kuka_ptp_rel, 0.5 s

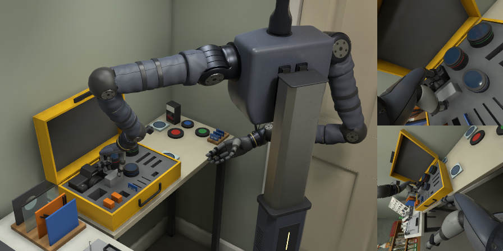R joints -18 20 -44 105 72 -38 27, 174 112 161, -51 86 -9, 78 42 -46, 96, tips 15 -12 123, 21 106 124, 4 106 125, -13 107 122, -28 104 102. L joints 31 92 -98 118 -4 -52 115, 258 507 130, -13 14 -98, -85 -53 4, 42, tips 15 -18 125, 23 -75 126, 6 -75 126, -10 -40 61, -22 -39 55. Torso joints 879. Base. Camera -1264 837 1290, 79 -32 -53, -36 -93 3

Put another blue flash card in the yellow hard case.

L: PTP_REL {A1 0.29, A2 1.67, A3 0.72, A4 1.76, A5 1.06, A6 -0.07, A7 -1.25}
L: GRIP(41.9)
L: SET_thumb({thumb_x -0.2, thumb_y -1.1, thumb_z -0.1})
L: SET_ring({ring_x 0.1, ring_y -0.1, ring_z 3.1})
L: SET_little({little_x -0.5, little_y 0.7, little_z 2.9})
